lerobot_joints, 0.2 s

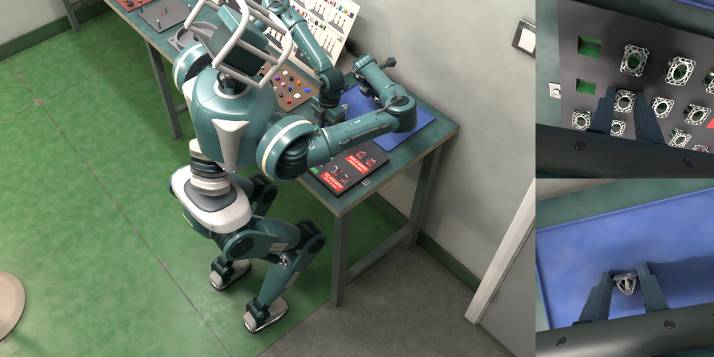R joints 94 21 -105 90 -109 69 74, 560 -57 20, 41 0 -91, 2 -100 0, 32. L joints 105 2 -107 104 -73 71 -84, 309 -63 34, -10 1 -99, 0 -100 -1, 23. Torso joints 265. Base. Camera -522 -972 1343, 34 52 -78, 79 -61 -7
{"right_j1.pos": 94.3, "right_j2.pos": 20.8, "right_j3.pos": -104.9, "right_j4.pos": 89.6, "right_j5.pos": -109.5, "right_j6.pos": 68.6, "right_j7.pos": 73.8, "right_grip.pos": 29, "left_j1.pos": 104.8, "left_j2.pos": 1.9, "left_j3.pos": -106.7, "left_j4.pos": 104.2, "left_j5.pos": -72.8, "left_j6.pos": 70.8, "left_j7.pos": -83.5, "left_grip.pos": 21, "t1.pos": 265.4, "forward.pos": 0.0, "left.pos": 0.0, "turn_left.pos": 0.0}

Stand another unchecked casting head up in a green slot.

{"right_j1.pos": 94.3, "right_j2.pos": 20.7, "right_j3.pos": -105.0, "right_j4.pos": 89.6, "right_j5.pos": -109.5, "right_j6.pos": 68.8, "right_j7.pos": 74.0, "right_grip.pos": 21, "left_j1.pos": 104.6, "left_j2.pos": 2.2, "left_j3.pos": -106.7, "left_j4.pos": 104.4, "left_j5.pos": -73.0, "left_j6.pos": 70.3, "left_j7.pos": -83.6, "left_grip.pos": 34, "t1.pos": 265.3, "forward.pos": -0.2, "left.pos": -0.2, "turn_left.pos": 0.0}
